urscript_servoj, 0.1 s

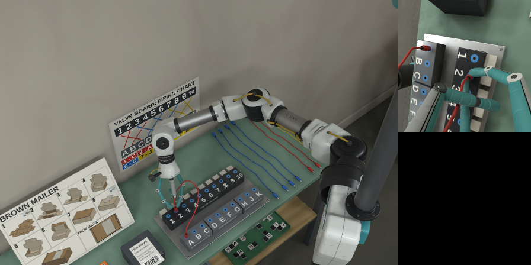R joints 82 36 -99 65 -68 77 -103, 575 -120 87, -23 31 -92, 55 -74 -39, 41, tips 0 53 154, 15 8 199, -8 6 200. Torso joints 403. Base. Camera 153 752 1565, 23 -63 -74, -95 -32 -2
servoj([1.4232, 0.6281, -1.7303, 1.1270, -1.1818, 1.3513, -1.8003])
rq_move(196)
set_thumb([0.000, 0.053, 0.154])
set_index([0.015, 0.008, 0.199])
set_middle([-0.008, 0.006, 0.200])
set_torso([0.403])
set_base([0.000, 0.000, 0.0000])

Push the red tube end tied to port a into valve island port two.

servoj([1.4179, 0.6291, -1.7317, 1.1290, -1.1846, 1.3457, -1.8010])
rq_move(178)
set_thumb([0.000, 0.053, 0.155])
set_index([0.017, 0.010, 0.199])
set_middle([-0.017, 0.021, 0.200])
set_base([0.000, 0.000, 0.0001])
